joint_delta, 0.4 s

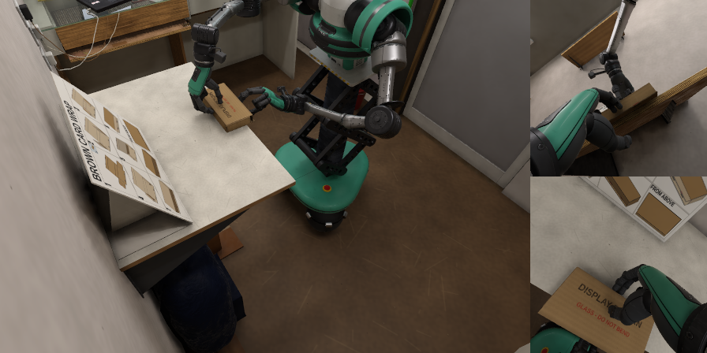R joints 102 -2 -84 42 84 -81 45, 614 74 987, -38 12 -92, 92 7 -38, 28, tips 15 24 124, 24 67 125, 6 68 125, -9 41 62, -21 40 57. L joints 45 46 -84 118 -75 -74 110, 501 71 934, 96 -12 -25, -25 2 -97, 55, tips 15 -12 125, 24 -82 126, 6 -82 126, -10 -40 66, -21 -39 59. Torso joints 229. Base. Camera 934 932 1694, -33 -55 -77, -86 52 -1

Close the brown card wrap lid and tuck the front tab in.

R551519484539517502522506t500498500i500504500m500504500r499500503l500500503 L488469510493510464458501t500500500i500500500r500500500l500500500 B500500500
